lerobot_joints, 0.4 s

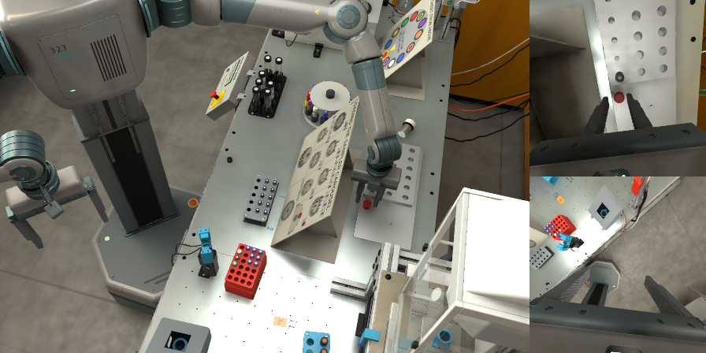R joints 109 41 -96 122 -74 88 -100, 493 -170 1304, 0 0 -100, 0 -100 0, 128. L joints 83 63 -122 75 -82 53 -33, 557 595 947, -1 0 -100, 67 74 -1, 42. Torso joints 940. Base. Camera 1128 -26 2254, -50 24 -83, 44 90 0
{"right_j1.pos": 109.4, "right_j2.pos": 41.1, "right_j3.pos": -96.1, "right_j4.pos": 121.7, "right_j5.pos": -74.2, "right_j6.pos": 88.2, "right_j7.pos": -100.5, "right_grip.pos": 100, "left_j1.pos": 82.6, "left_j2.pos": 63.0, "left_j3.pos": -121.5, "left_j4.pos": 74.6, "left_j5.pos": -81.9, "left_j6.pos": 53.0, "left_j7.pos": -32.7, "left_grip.pos": 33, "t1.pos": 940.1, "forward.pos": 0.0, "left.pos": 0.0, "turn_left.pos": 0.0}

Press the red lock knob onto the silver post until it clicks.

{"right_j1.pos": 109.4, "right_j2.pos": 41.1, "right_j3.pos": -96.1, "right_j4.pos": 121.6, "right_j5.pos": -74.2, "right_j6.pos": 88.2, "right_j7.pos": -100.5, "right_grip.pos": 100, "left_j1.pos": 80.7, "left_j2.pos": 62.3, "left_j3.pos": -121.2, "left_j4.pos": 72.6, "left_j5.pos": -81.0, "left_j6.pos": 51.7, "left_j7.pos": -34.1, "left_grip.pos": 33, "t1.pos": 940.0, "forward.pos": 0.0, "left.pos": 0.0, "turn_left.pos": 0.0}
